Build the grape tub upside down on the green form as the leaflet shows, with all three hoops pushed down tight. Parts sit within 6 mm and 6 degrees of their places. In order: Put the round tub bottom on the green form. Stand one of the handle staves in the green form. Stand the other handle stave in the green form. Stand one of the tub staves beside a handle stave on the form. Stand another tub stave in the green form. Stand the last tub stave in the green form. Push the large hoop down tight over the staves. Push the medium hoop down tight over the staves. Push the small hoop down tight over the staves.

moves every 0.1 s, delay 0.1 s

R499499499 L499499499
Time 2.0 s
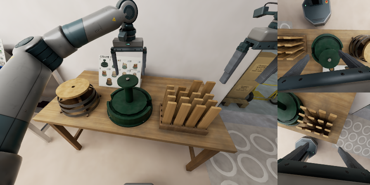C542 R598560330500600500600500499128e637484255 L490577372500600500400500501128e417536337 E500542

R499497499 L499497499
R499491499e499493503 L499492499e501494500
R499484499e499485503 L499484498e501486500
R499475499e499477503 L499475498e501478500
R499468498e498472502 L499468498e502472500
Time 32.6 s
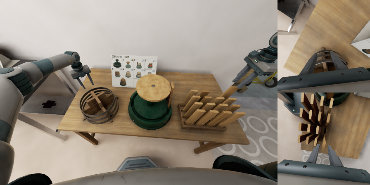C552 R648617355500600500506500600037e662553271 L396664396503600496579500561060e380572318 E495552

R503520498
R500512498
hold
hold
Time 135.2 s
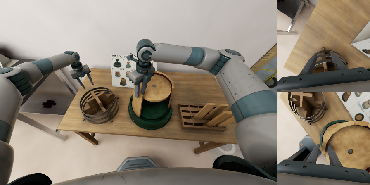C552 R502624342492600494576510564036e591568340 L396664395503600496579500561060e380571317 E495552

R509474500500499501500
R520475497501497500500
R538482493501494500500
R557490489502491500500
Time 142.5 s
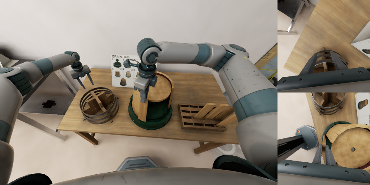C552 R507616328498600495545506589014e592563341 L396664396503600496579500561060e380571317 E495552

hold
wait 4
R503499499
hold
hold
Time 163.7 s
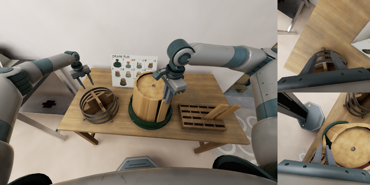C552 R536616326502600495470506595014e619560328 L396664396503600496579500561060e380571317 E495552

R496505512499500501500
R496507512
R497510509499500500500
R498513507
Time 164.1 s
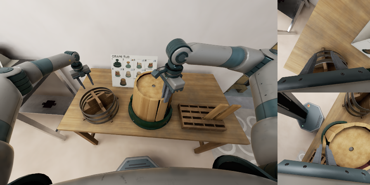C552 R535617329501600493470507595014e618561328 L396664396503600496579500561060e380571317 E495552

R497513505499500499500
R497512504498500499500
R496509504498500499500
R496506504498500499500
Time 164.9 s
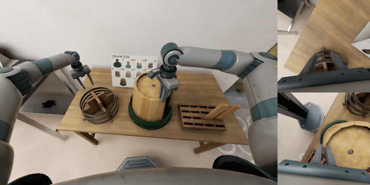C552 R533623333503599490470510595014e615565330 L396664396503600496579500561060e380571317 E495552

hold
R500500499500500500522
hold
hold
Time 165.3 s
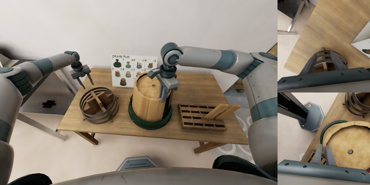C552 R533623333503599490470511595028e615565330 L396664396503600496579500561060e380571317 E495552

hold
R500497499
R501487500
R502477501
R511474501500501501500
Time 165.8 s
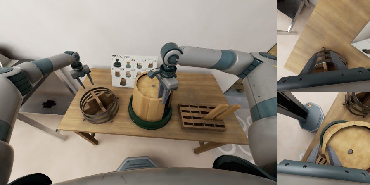C552 R533623333503599490470511595036e615565330 L396664396503600496579500561060e380571317 E495552

R522479501501503500500
R543488499501505500500
R561496498502507500500
R576502498502509500500
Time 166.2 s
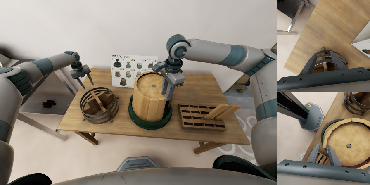C552 R539616333502600491472510595036e621561327 L396664396503600496579500561060e380571317 E495552

R583506497503510500500e568496435
R586508497503510500500e564494429
R586510497503510499500
R587511496503510499500
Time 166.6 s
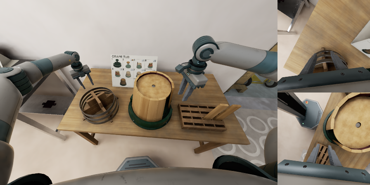C552 R563618333501600493482507598036e642560307 L396664396503600496579500561060e380571317 E495552

R586511496503510499500
R587511496503510500500
R586511497503510500500
R586511498503510500500
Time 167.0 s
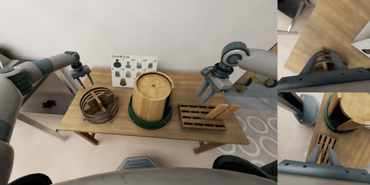C552 R591622332500600496493504600036e657557282 L396664396503600496579500561060e380571318 E495552

R583511498503510499500
R574513498503509499500
R561516497502507499500
R543523497502505499500
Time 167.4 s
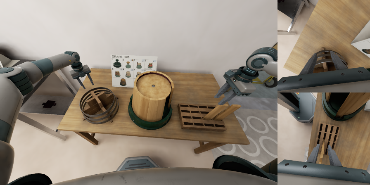C552 R617626332499600499504502600036e664554262 L396664396503600496579500561060e380571318 E495552

R526529498
R513529499
R504524499
R501515499
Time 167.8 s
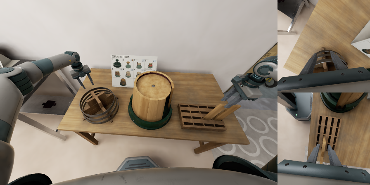C552 R628634332500600500508500600036e665553256 L396664396503600496579500561060e380572318 E495552

hold
hold
hold
hold
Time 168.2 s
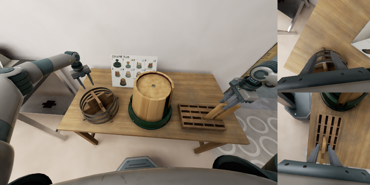C552 R629638332500600500508500600036e665553256 L396664396503600496579500561060e380571318 E495552

hold
R499499499
R498499499
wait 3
R499499499500500500464
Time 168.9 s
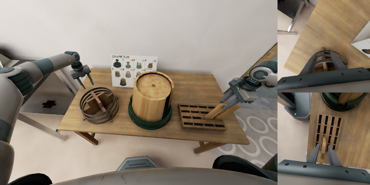C552 R629638332500600500508500600036e665553256 L396664396503600496579500561060e380571318 E495552

hold
hold
hold
R499496499
R499483499
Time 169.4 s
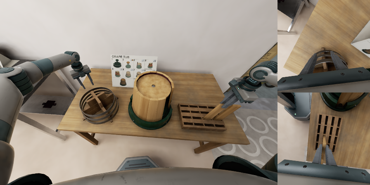C552 R629638332500600500508500600014e665554256 L396664396503600496579500561060e380571318 E495552

R498468499
R497455499
R492451498
R476457497
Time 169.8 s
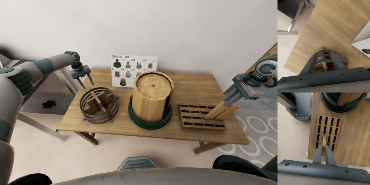C552 R628629332500600500508500600014e665552255 L396664396503600496579500561060e380571318 E495552

R458467497
R438476495499495500500
R424481494499489500500e489508550
R414485493499481499500e482507564
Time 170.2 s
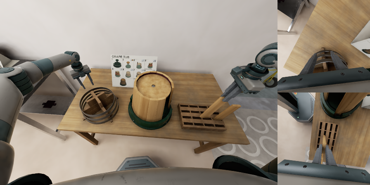C552 R615619331500600500506500600014e664553260 L396664396503600496579500561060e380572318 E495552

R408488493498474499500e474509576
R406490493498469499500e466510584
R405492494497467499500e455511591
R407493494497466500500e446509590
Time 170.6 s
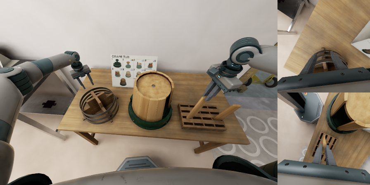C552 R586615330502600498478502597014e658555282 L396664396503600496579500561060e380571318 E495552

R411494495497468500500
R422497501497472500500
R436502507498477501500
R453504510499483501500
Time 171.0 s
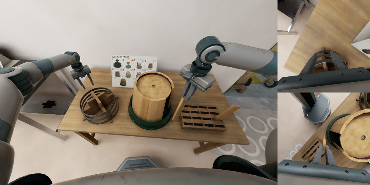C552 R560615329504600496446506584014e640559309 L396665396503600496579500561060e380572317 E495552

R468505511500488501500
R482503507
R491501504500497501500
hold
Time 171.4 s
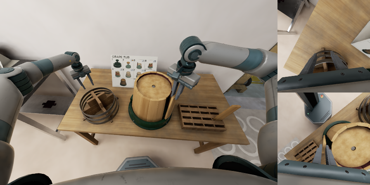C552 R549616333504600496436506576014e629561320 L396665396503600496579500561060e380572317 E495552

R499499499
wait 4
R501499499
hold
hold
hold
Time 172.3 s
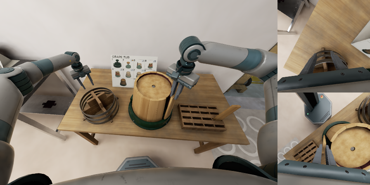C552 R549617333503600496436506576014e629561320 L396665396503600496579500561060e380572317 E495552

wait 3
R497501502
R494503506500500499500
R492506508
R491508509
R492511507500500499500
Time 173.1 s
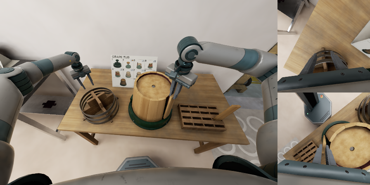C552 R548618335504600495436506576014e627562322 L396665396503600496579500561060e380572317 E495552

R494513505499500499500
R494513503
R495511503498500499500
R495509503498500498500
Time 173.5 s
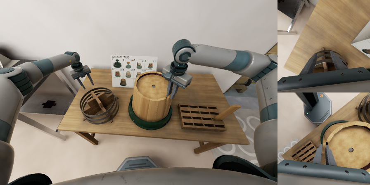C552 R545622337505600494436508576014e624564324 L396665396503600496579500561060e380572317 E495552

R495506502
hold
R498501500
hold
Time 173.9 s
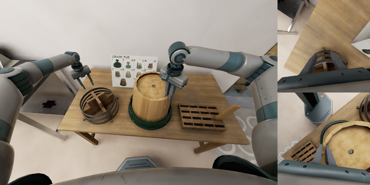C552 R544624338507599492436510576014e622566325 L396665396503600496579500561060e380572317 E495552

hold
R500501499500500500522
hold
hold
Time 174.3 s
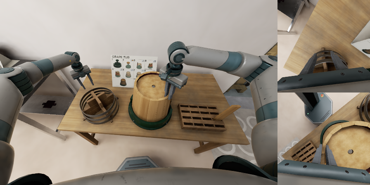C552 R544625338507599492436511576031e621566326 L396665396503600496579500561060e380572317 E495552

hold
R501497499
R500486500
R502475501e501476503
R510473500500502500500e508469498
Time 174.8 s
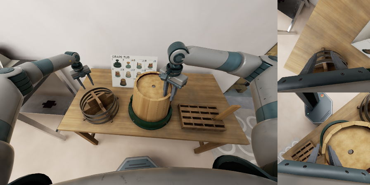C552 R544624338507599492436511576036e621566326 L396665396503600496579500561060e380572317 E495552

R522478498501505500500e520473488
R543488496501510501500e539485470
R563497494502514501500e554495453
R579505493502517501500e563499438
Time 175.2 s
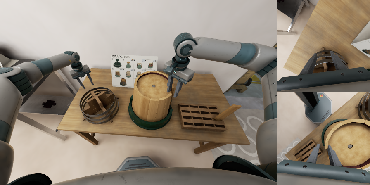C552 R549616338507600493439510579036e627557322 L397664395503600496579500561060e380571317 E495552

R587508492503518500500e563499429
R591510491503519500500
R592510490503520500500
R592510491503520500500
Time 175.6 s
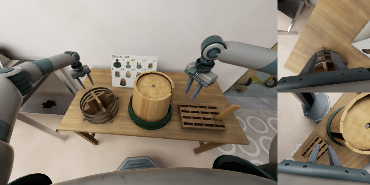C552 R575619336504600494455507589036e647556301 L396664396503600496579500561060e380571317 E495552

R593509492503520500500
R594509492503520500500
R594509491503520500500
R593510491503520500500
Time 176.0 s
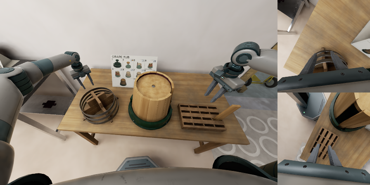C552 R604622334502600496476504597036e661555274 L396664396503600496579500561060e380572318 E495552

R590510491503520501500
R581511491502518501500
R570514492502515500500
R551522494502511500500
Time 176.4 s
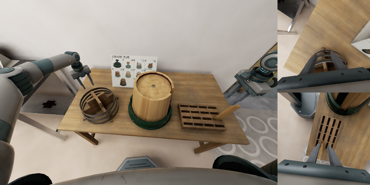C552 R633626332500600499498501600036e665552254 L396664396503600496579500561060e380572318 E495552

R533529496501507499500
R517530497501504499500
R506526498
R501517498
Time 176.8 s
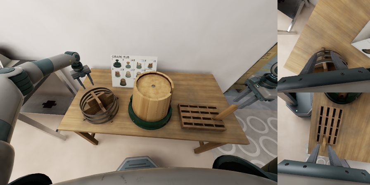C552 R647634330499600500508500600036e666551249 L396664396503600496579500561060e380572318 E495552

hold
hold
R499500499
hold
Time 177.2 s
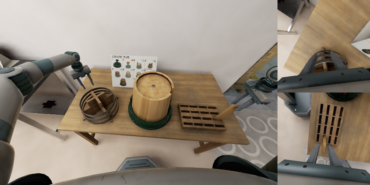C552 R647639330500600500508500600036e666551249 L396664396503600496579500561060e380572318 E495552

hold
hold
hold
R498498499
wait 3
R499498499500500500464
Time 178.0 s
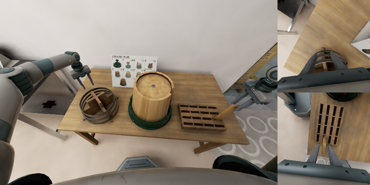C552 R647639330500600500508500600036e666551249 L396664396503600496579500561060e380572318 E495552

hold
hold
hold
R499496499
R499483499
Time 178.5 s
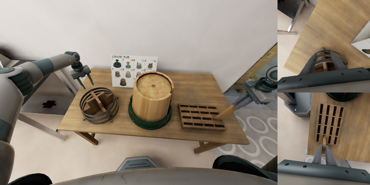C552 R647639330500600500508500600014e666551249 L396664396503600496579500561060e380572318 E495552

R498468499
R497456499
R493452498
R479460498
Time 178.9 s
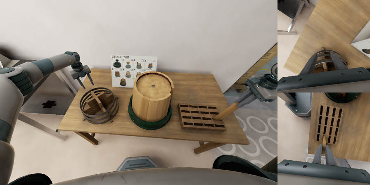C552 R647632330500600500508500600014e666550248 L396664396503600496579500561060e380572318 E495552

R462470498
R443479498
R429483499500498500500
R419485503500490500500
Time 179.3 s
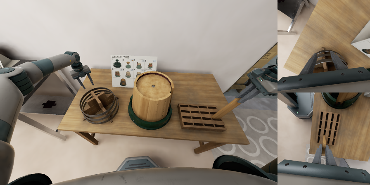C552 R637621330500600500508500600014e666550250 L396664396503600496579500561060e380572318 E495552

R414487507499479500500
R411489511499467499500e482512574
R409491514498458499500e474509584
R408491516498453499500e465507590
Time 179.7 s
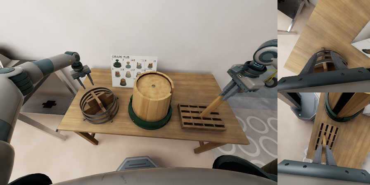C552 R611617332501600500490500600014e663554266 L396664396503600496579500561060e380572318 E495552

R409490517498451498500e457506592
R411491517498452499500e451507588
R416493516498454499500e446506582
R427498514497461500500
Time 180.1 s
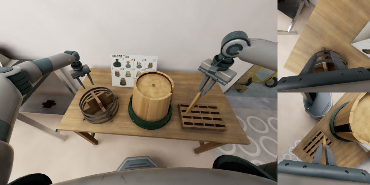C552 R583614338504600498442504581014e651555294 L396663396503600496579500561060e380571317 E495552

R439503513498468500500
R455505510499477501500
R468505507500484501500
R482503504500491501500
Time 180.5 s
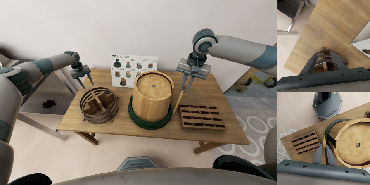C552 R562614343505600497415506553014e637557313 L396664396503600496579500561060e380571317 E495552

hold
R497500500500498500500
hold
hold
